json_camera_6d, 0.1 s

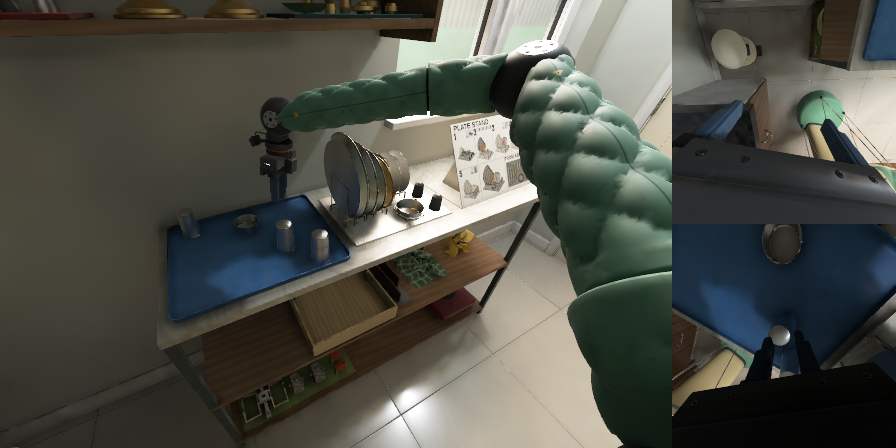R -160 -81 756, -11 85 52, 32 -46 83, 29. L -594 93 300, 0 79 62, 98 -12 17, 110. Base. Camera 571, 0 -79 -62
{"right": {"position": [-0.160, -0.081, 0.756], "rotation": [-0.940, -0.260, 0.219, 0.321, -0.464, 0.826], "gripper": 0.029}, "left": {"position": [-0.594, 0.093, 0.300], "rotation": [-0.209, -0.603, 0.770, 0.978, -0.125, 0.168], "gripper": 0.110}, "base": [0.000, 0.000, 0.000]}

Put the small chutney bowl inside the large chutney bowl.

{"right": {"position": [-0.207, -0.074, 0.785], "rotation": [-0.962, -0.207, 0.178, 0.262, -0.518, 0.814], "gripper": 0.029}, "left": {"position": [-0.594, 0.093, 0.300], "rotation": [-0.209, -0.603, 0.770, 0.978, -0.124, 0.168], "gripper": 0.110}, "base": [0.000, 0.000, 0.000]}
